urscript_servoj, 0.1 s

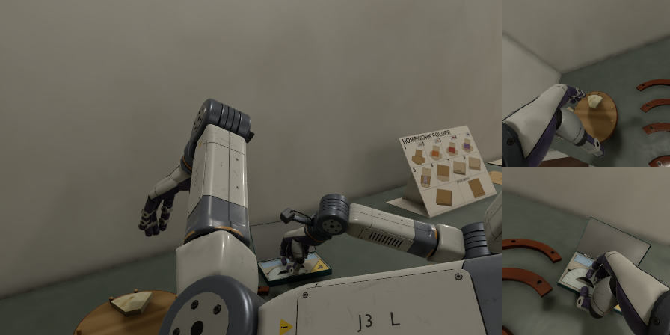R joints 15 27 -16 100 5 -75 69, 589 -300 791, 21 22 -95, 72 -69 0, 8, tips 18 30 106, 18 64 108, 6 43 74, -10 40 66, -21 39 59. L joints 67 8 -52 84 28 -97 50, 649 6 1016, 0 0 -100, -100 0 0, 96, tips 15 12 123, 21 -106 124, 4 -106 125, -13 -107 122, -28 -104 102. Torso joints 691. Base. Camera 232 476 1296, 48 -84 -26, -87 -49 -4
servoj([0.2535, 0.4768, -0.2772, 1.7527, 0.0820, -1.3066, 1.2092]) # right
rq_move(234) # right
set_thumb([0.018, 0.030, 0.106]) # right
set_index([0.018, 0.064, 0.108]) # right
set_middle([0.006, 0.043, 0.074]) # right
set_ring([-0.010, 0.040, 0.066]) # right
set_little([-0.021, 0.039, 0.059]) # right
servoj([1.1614, 0.1455, -0.9044, 1.4670, 0.4880, -1.6871, 0.8695]) # left
rq_move(0) # left
set_thumb([0.015, 0.012, 0.123]) # left
set_index([0.021, -0.106, 0.124]) # left
set_middle([0.004, -0.106, 0.125]) # left
set_ring([-0.013, -0.107, 0.122]) # left
set_little([-0.028, -0.104, 0.102]) # left
set_torso([0.691])
set_base([0.000, 0.000, 0.0000])

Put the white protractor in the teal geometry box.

servoj([0.2838, 0.4843, -0.2647, 1.7924, 0.1051, -1.3717, 1.1918]) # right
rq_move(163) # right
set_thumb([0.016, 0.013, 0.117]) # right
set_index([0.015, 0.089, 0.123]) # right
set_middle([0.006, 0.043, 0.073]) # right
set_little([-0.021, 0.039, 0.060]) # right
set_base([0.000, 0.000, 0.0002])
